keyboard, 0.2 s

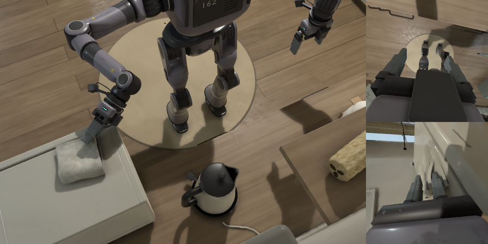R -303 923 399, -59 34 -73, 2 91 41, 25. L 421 955 771, 0 100 0, -91 0 -42, 94. Camera 2121, -2 90 44, 100 2 0

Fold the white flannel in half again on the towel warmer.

R> x6
